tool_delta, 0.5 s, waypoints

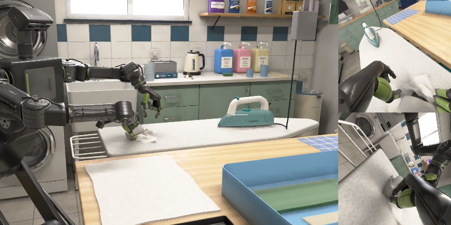R -147 436 1364, 30 88 37, -27 -30 92, 0, tips 14 38 125, 17 51 126, 6 45 63, -10 43 56, -22 42 51. L -77 374 1467, -6 95 -30, -98 -12 -17, 20, tips 15 -22 125, 15 -72 125, 6 -44 74, -10 -40 66, -21 -39 60. Camera 462, 0 24 97, 100 -1 0

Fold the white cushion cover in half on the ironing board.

Rt503525490i504478490m500499501r500500500l501499500 L496501535503506463501t500500499i500500500m500500500r500500500l500500500
